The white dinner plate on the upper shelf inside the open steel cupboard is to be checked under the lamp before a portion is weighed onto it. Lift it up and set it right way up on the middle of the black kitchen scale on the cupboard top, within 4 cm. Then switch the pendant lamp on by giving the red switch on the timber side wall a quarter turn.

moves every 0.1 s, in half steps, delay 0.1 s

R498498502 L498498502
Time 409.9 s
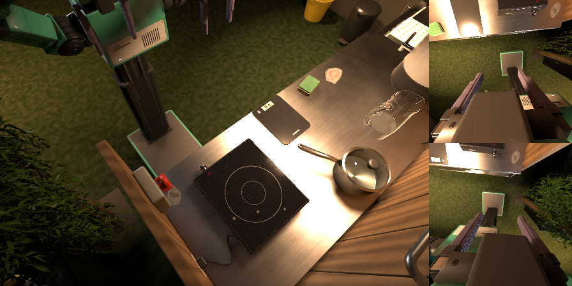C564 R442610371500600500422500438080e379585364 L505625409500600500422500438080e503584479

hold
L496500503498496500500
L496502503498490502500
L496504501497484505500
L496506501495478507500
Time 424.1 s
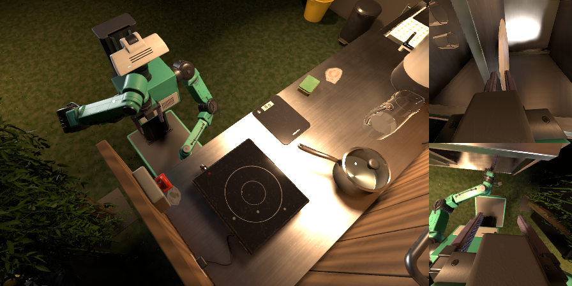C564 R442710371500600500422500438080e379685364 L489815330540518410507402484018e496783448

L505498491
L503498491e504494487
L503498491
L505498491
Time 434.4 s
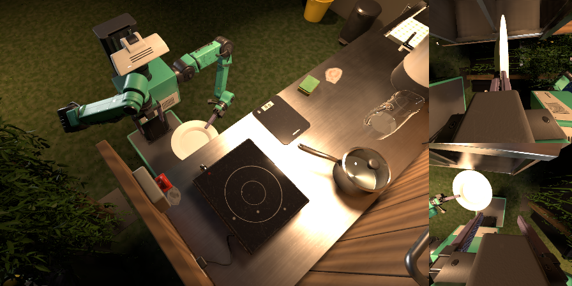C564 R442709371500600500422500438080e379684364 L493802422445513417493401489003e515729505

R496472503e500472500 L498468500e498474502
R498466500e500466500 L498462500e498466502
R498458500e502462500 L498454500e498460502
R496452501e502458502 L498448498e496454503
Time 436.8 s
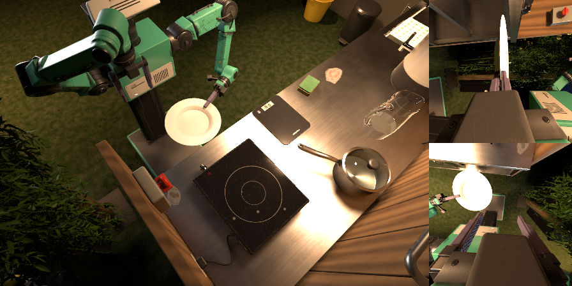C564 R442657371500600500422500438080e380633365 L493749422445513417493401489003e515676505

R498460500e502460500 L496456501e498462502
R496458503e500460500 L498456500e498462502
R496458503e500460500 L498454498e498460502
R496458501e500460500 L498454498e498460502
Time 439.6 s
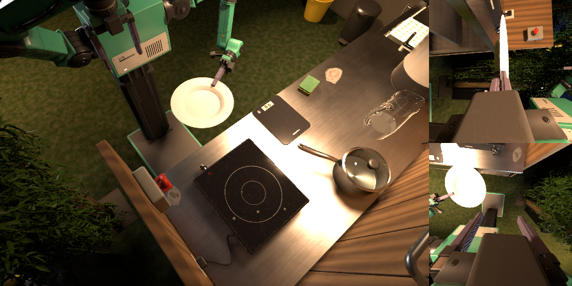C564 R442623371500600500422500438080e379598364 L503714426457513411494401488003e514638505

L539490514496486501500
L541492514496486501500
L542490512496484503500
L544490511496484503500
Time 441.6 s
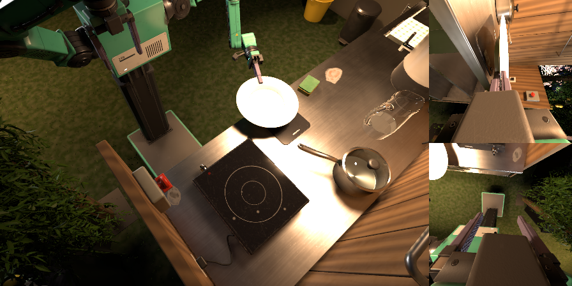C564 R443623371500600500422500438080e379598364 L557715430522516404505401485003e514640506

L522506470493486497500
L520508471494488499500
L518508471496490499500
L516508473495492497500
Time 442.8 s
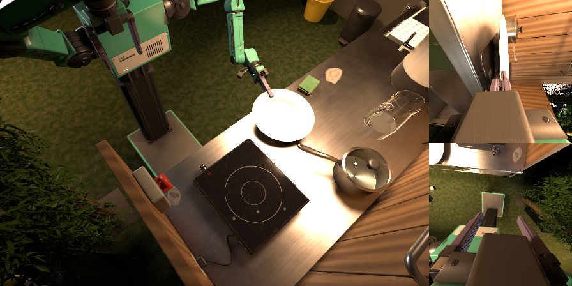C564 R443623371500600500422500438080e379598364 L569722417541515410508401486003e517650503

hold
hold
L496494499
L496496499
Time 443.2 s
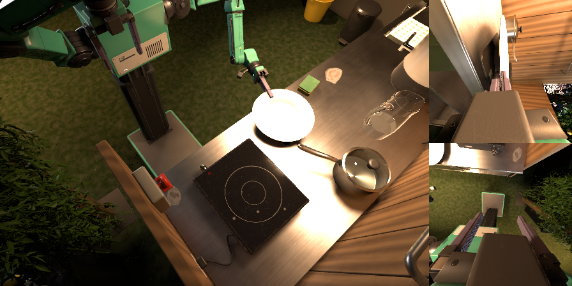C564 R443623371500600500422500438080e379598364 L569722417541515410506401486003e517651503

hold
L496496501
L496498501
hold
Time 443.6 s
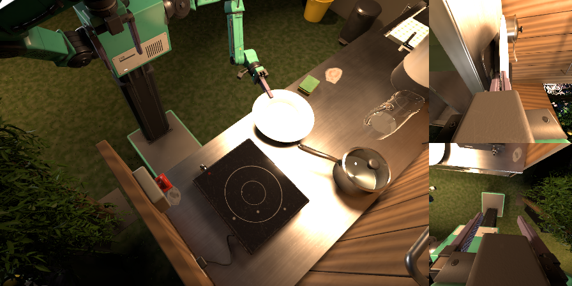C564 R443623371500600500422500438080e379598364 L569723416541515410506401486003e517651502

L496496499
L498496498
L498496500
L496496501
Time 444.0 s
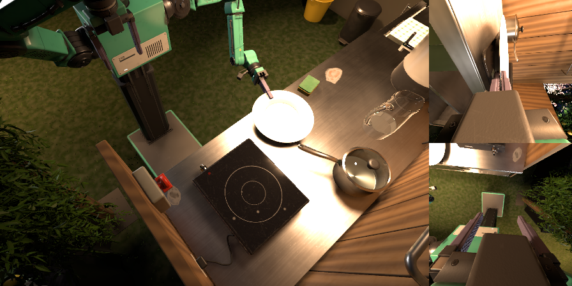C564 R443623371500600500422500438080e379598364 L569724416541515410506401486003e517652502

L496496501
L496496499
L496498499497498496500
L496498501
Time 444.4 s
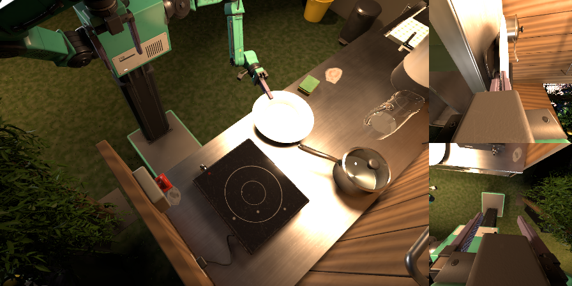C564 R443623371500600500422500438080e379598364 L569724416541514410506401487003e517653502

L498500500500500498500
L498500500
L496496501497500496500
hold
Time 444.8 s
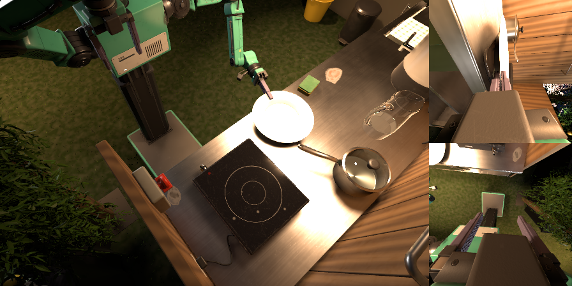C564 R442623371500600500422500438080e379598364 L569724416542514410506401487003e517653502

L498496500498500498500
hold
hold
hold
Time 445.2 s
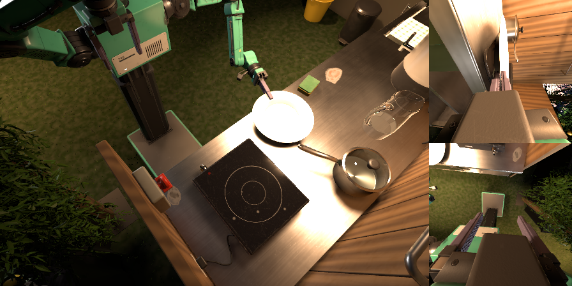C564 R442623371500600500422500438080e379598364 L569724416542514410506401487003e517653502

L498496500495500497500
hold
hold
hold
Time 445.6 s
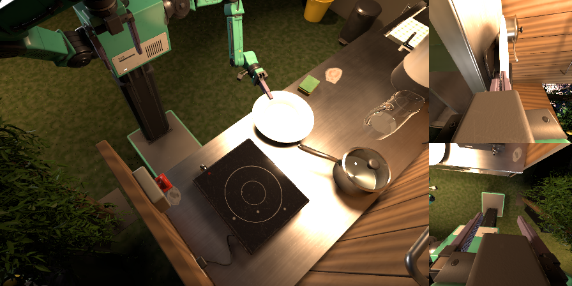C564 R442623371500600500422500438080e379598364 L569724416541514410506401488003e517654502

L498498500502500500514
L498498500502500500511
hold
hold
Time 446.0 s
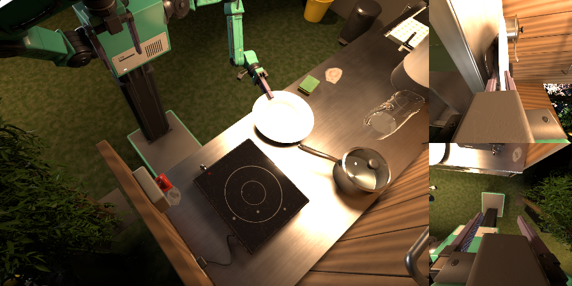C564 R442623371500600500422500438080e379598364 L569724416542515410506401487017e517653502

hold
L498496500500500500500
L498496500502500500500
L496494503
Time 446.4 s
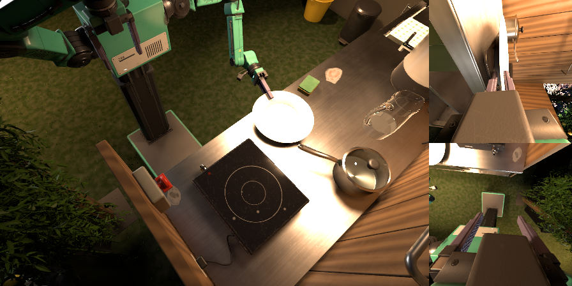C564 R442623371500600500422500438080e379598364 L569724416541515410506401487014e517653502

L495494507
L492496513
L489494518
L485494523
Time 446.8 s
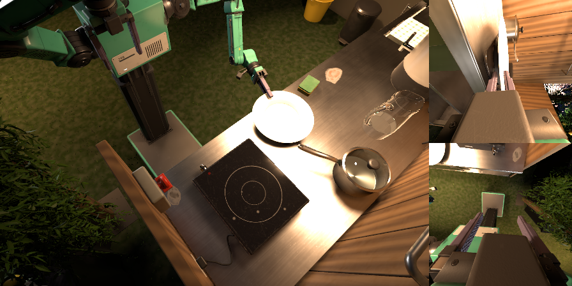C564 R442623371500600500422500438080e379598364 L568723418542515410506401486014e517652502

L484496527
L484494529
L484492529
L486492528
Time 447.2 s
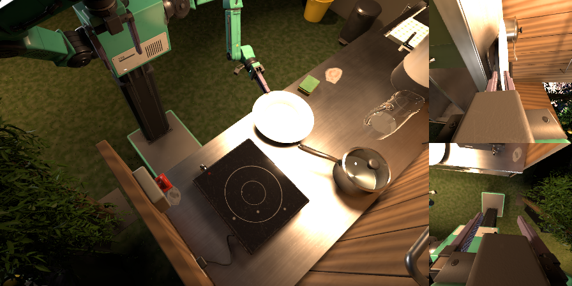C564 R442623371500600500422500438080e379598364 L565723424542515410506401486014e516648504

L488492526
L487494522
L488494516
hold
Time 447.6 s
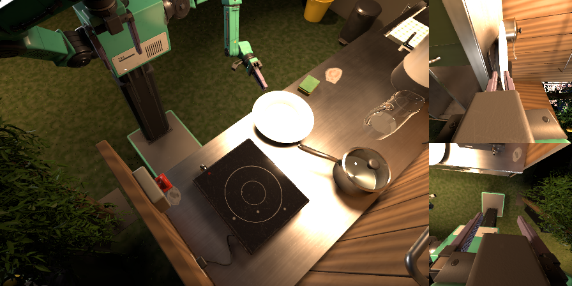C564 R442623371500600500422500438080e379598364 L563722429542516410506401486014e515645505

hold
L498498500
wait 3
L496498501
L494498501
hold
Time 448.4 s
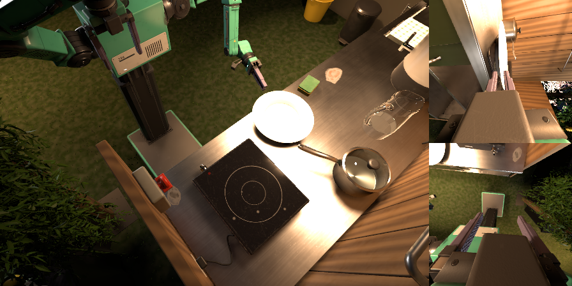C564 R442623371500600500422500438080e379598364 L562721430541515410506401486014e515644505

hold
L480498487503506506500
L460498474504512512500
L450496467504514512500
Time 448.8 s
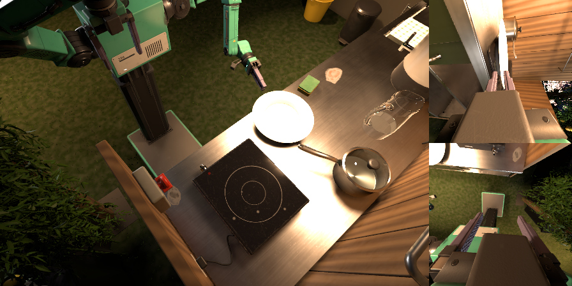C564 R442623371500600500422500438080e379598364 L560721429539517410508401485014e515643505

L448496466504514512500
L446494462504512512500
L441496461504512512500
L441496457504514512500
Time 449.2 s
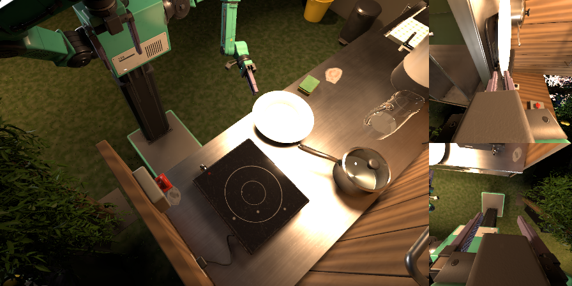C564 R442623371500600500422500438080e379598364 L550721421529523407515403481014e514641506

L438496453504514512500
L435496449504512512500
L437494445504512512500
L436494443504514512500
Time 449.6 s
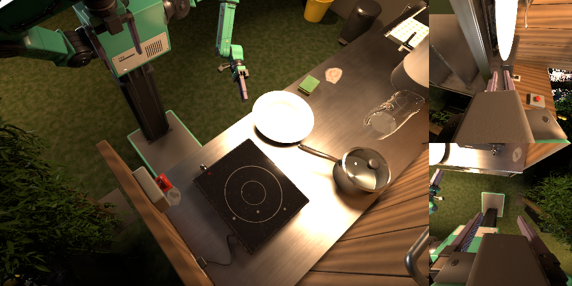C564 R442623371500600500422500438080e379598364 L537721410518527405522405477014e515641505

L438492443504512512500
L440490439504512512500
L439486435504512512500
L442486436505512509500
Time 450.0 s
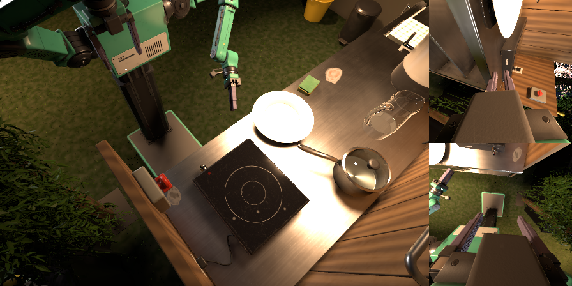C564 R442623371500600500422500438080e379598364 L524719396506531405528408472014e516646504

L446484438505510509500
L458484450503508508500
L471486468501508506500
L478488477503506504500
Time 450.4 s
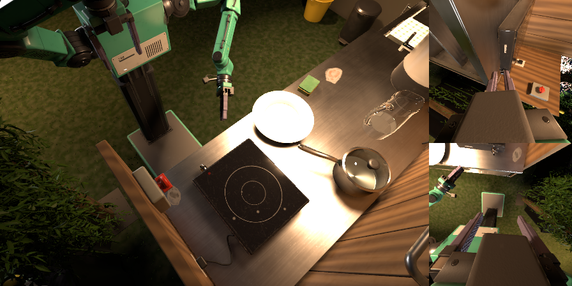C564 R442623371500600500422500438080e379598364 L513716382497533406532411468014e519653499

L480488477503504504500
L480488475501504504500
L478490475501504506500
L475486471503506506500
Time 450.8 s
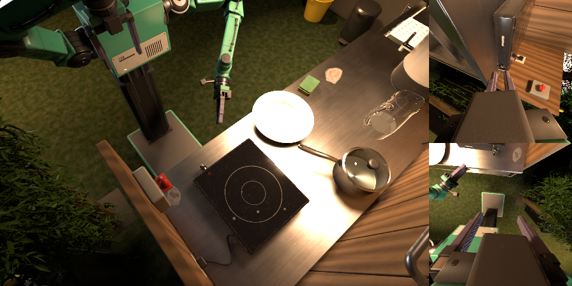C564 R442623371500600500422500438080e379598364 L508714376493534406534412466014e521654495

L475480468503506504500
L477480467503504504500
L472476460503506506540
L465468447503508508540
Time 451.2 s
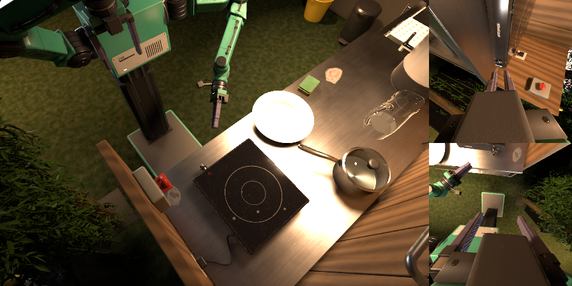C564 R442623371500600500422500438080e379598364 L503710369488535407536414463014e525649485

L462460437503510508540
L459454433503510508537
L462450435503508508500
L466446436503508508500
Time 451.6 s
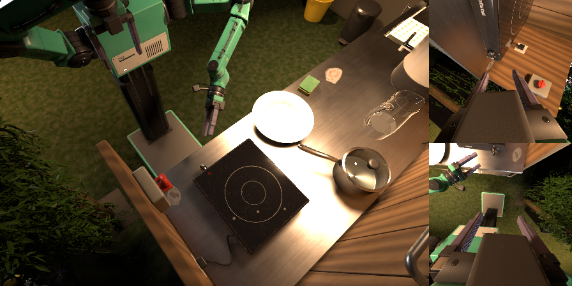C564 R442623371500600500422500438080e379597364 L496702356479536409538417459054e528638467

L466444438501508508500
L466442440502508510500
L469442442501508508500
L473442443503508508500e470462452
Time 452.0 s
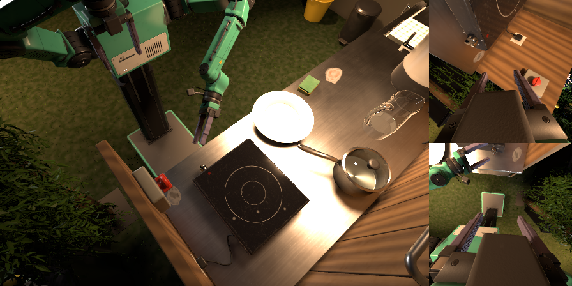C564 R442623371500600500422500438080e379597364 L489690341471536411541421454060e524626452

L475442445503508508500e471470458
L476444449501508506500e479484467
L478444451501506506500e485496470
L482442452501506508500e488504474
